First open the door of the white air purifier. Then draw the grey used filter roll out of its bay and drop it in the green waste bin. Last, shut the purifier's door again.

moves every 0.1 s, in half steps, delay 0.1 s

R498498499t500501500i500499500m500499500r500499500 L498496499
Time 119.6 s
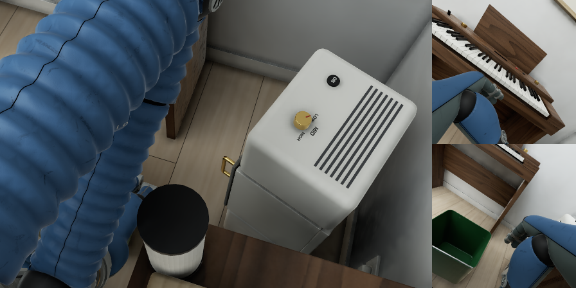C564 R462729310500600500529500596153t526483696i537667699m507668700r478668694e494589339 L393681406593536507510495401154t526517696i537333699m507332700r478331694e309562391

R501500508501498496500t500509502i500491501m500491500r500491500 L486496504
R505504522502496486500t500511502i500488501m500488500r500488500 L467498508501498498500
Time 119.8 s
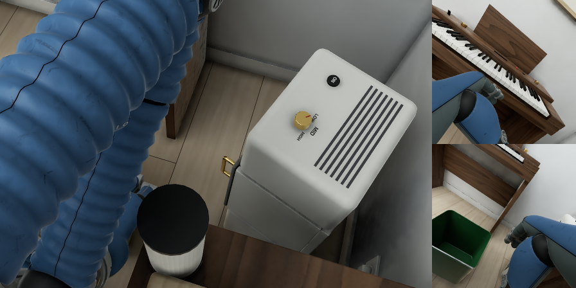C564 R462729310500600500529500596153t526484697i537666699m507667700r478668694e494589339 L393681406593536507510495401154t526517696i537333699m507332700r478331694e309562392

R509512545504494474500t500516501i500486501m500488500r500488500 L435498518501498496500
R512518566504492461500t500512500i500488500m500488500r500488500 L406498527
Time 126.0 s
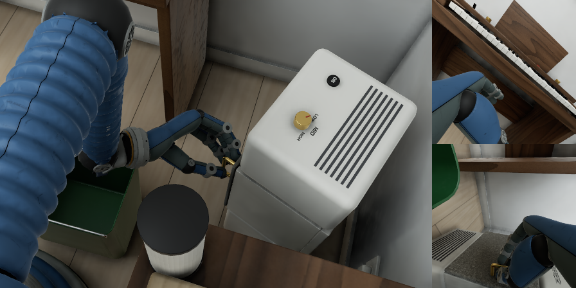C564 R518768365580550468537500593008t527555698i537590700m507588700r478590694e466624348 L373708412594533509511495401154t526517696i537333698m507332700r478331694e295589391

R484498515500496500500i500495500
R467498530500492500500t500505499i500498499m500499499r500494500
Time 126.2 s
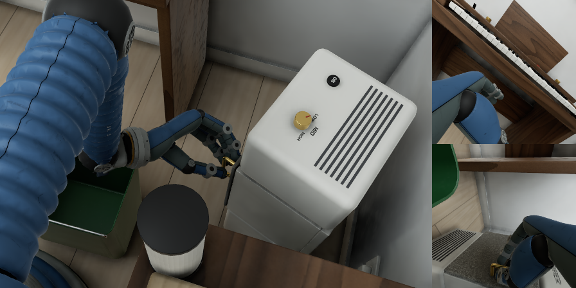C564 R518768365581550468537500593007t526554698i537588700m507584700r478586694e466624348 L373708412594533509511495401154t526517696i537333698m507332700r478331694e295589391

R452498546500490500500t501516496i500493497m500497498
R445498558500486500500t503527491i499488494m500494496
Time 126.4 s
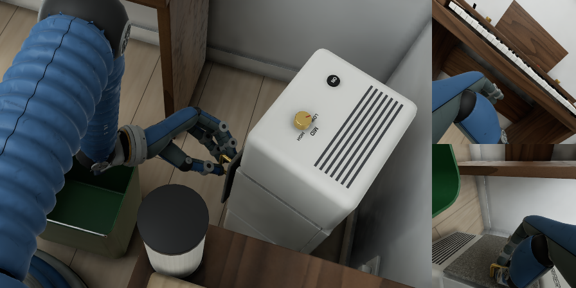C564 R515768368581550470535500594005t526554698i537587700m507584699r478583694e465624348 L373708412594533509511495401154t526517696i537333698m507332700r478331694e295589391

R443498570501484498500t503528490i499485493m501493496
R449498575503484500500i499483493m501492496r500499500
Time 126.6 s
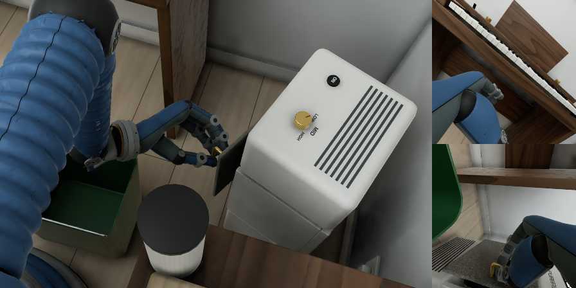C564 R511768373582550473531501595001t527558697i537588700m507583699r478581694e462624349 L373708412594533509511495401154t526517696i537333698m507332700r478331694e295589391

R454496579502484501500t502524492i499481493
R461496582502484501500
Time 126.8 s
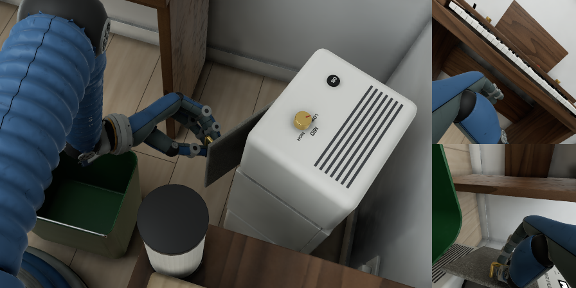C564 R507768379584549476527500596001t527560696i537589700m507583699r478581694e458625349 L373708412594533509511495401154t526517696i537333698m507332700r478331694e295589391

R467496582502484501500
R476498574502484501500
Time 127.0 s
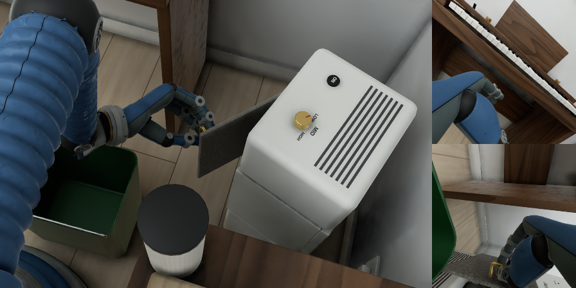C564 R503768386584550479524500597000t528561696i536590700m507583699r478581694e456625350 L373708412594533509511495401154t526517696i537333698m507332700r478331694e295589391

R483498559502486501500
R492498538
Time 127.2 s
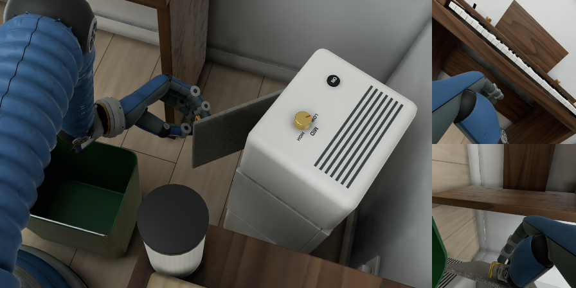C564 R501768392585550482520500598000t528561696i536590700m507583699r478581694e454626350 L373708412594533509511495401154t526517696i537333698m507332700r478331694e295589391

hold
Rt500521492i500478491
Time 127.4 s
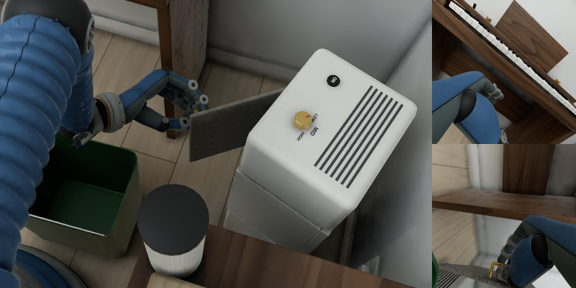C564 R500768396585550484518500598000t528561696i536591700m507583699r478581694e453626350 L373708412594533509511495401154t526517696i537333698m507332700r478331694e295589391

hold
hold
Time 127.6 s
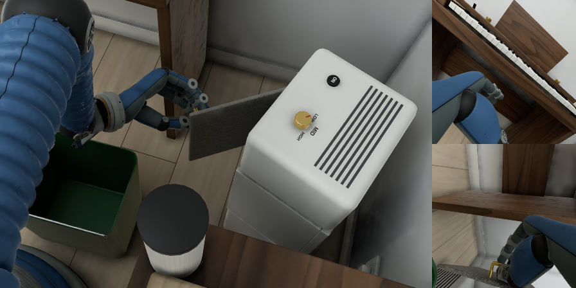C564 R500768396585550485517500598000t528561696i536590700m507583699r478581694e453626350 L373708412594533509511495401154t526517696i537333698m507332700r478331694e295589391

R502498501t500511497i500489496m500496498
R502498507t500501500i499500500m500501500
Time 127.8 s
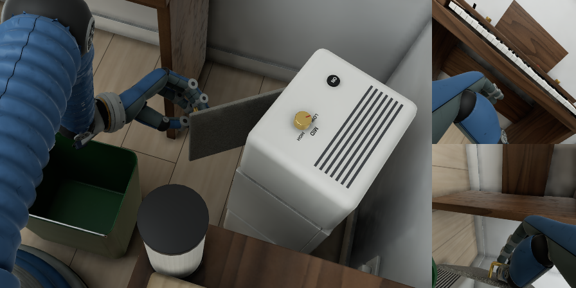C564 R500768396585550485517499599000t528561696i537590700m507582699r478581694e453626350 L373708412594533509511495401154t526517696i537333698m507332700r478331694e295589391

R501498511t500499500i499502500m500502500r500502500
R502496513t500498500i499503500m500504500r500503500
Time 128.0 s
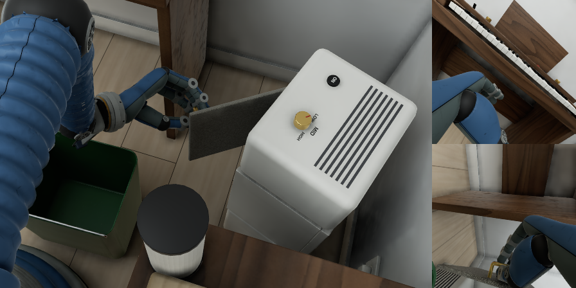C564 R500768397585550486517500599002t528559697i536591700m507583699r478581694e453626350 L373708412594533509511495401154t526517696i537333698m507332700r478331694e295589391

R499496510t500497500i500504500m500504500r500505500
R495494506t500491500i500509500m500512500r500511500
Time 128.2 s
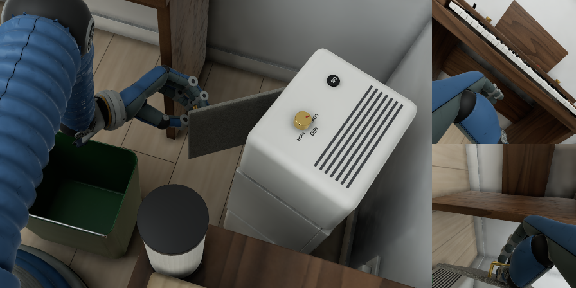C564 R501768398585550485517500599005t528558697i536593700m507585699r478583694e453626350 L373708412594533509511495401154t526517696i537333698m507332700r478331694e295589391

R474492493500498503500t499487501i501510500m500515501r500514500
R450488478501496508500t499490501i501507500m500513501r501510499
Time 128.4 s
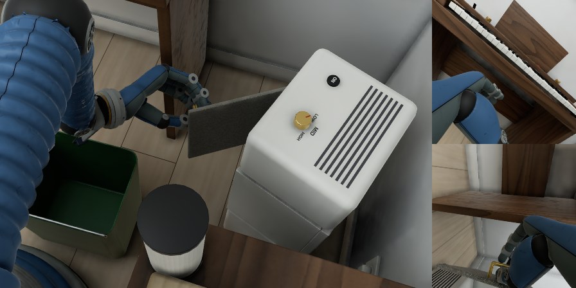C564 R500768398585550485517500599015t528554697i536598700m507592699r478589694e453626350 L373708412594533509511495401154t526517696i537333698m507332700r478331694e295589391

R420486458501494514500t499495501m500507501r500511500e505472504
R403482438503492518500t500502500i501497499m499500500r500503500e521468503
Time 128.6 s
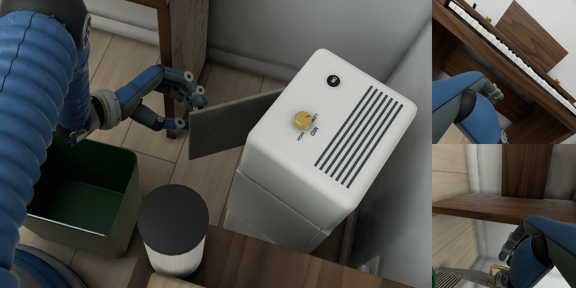C564 R496767397584552487516500599029t527547698i537603700m507601700r479596693e452625350 L373708412594533509511495401154t526517696i537333698m507332700r478331694e295589391

R417480413503492518500t500509499i500494498m500497499e527466502
R447478386503492515500t501518496i500489497m500494498e528466501
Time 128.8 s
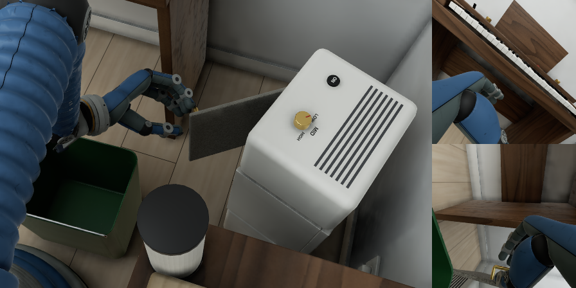C564 R488766392582557490513500599027t527548698i537601700m507601700r478600694e453621350 L373708412594533509511495401154t526517696i537333698m507332700r478331694e295589391

R493480370501492511500t502525493i499486496m501492497e533472499
R529480362499494507500t502522492i500488496e542476497
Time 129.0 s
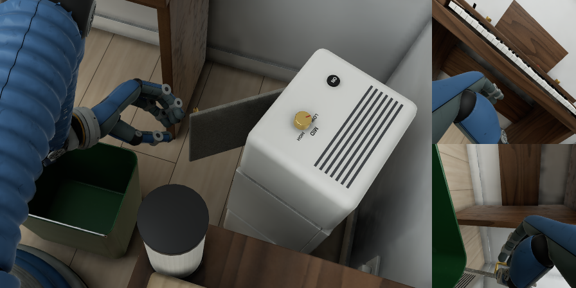C564 R483764383579560493510499600011t527559696i537595698m507597698r478599694e455618351 L373708412594533509511495401154t526517696i537333698m507332700r478331694e295589391

R568482374496496505500t499491503i500505502m500502501e556484493
R597482393497496503500t499488504i500506502m500503502
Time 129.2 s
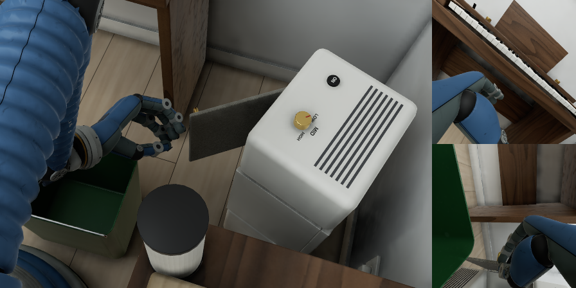C564 R485763373578563496506498600000t528570692i537589696m508593697r478599694e458615350 L373708412594533509511495401154t526517696i537333698m507332700r478331694e295589391

R622482431496498502500t499485505i500508502m500504502
R634482467496498502500t499492502i500503501m500502501
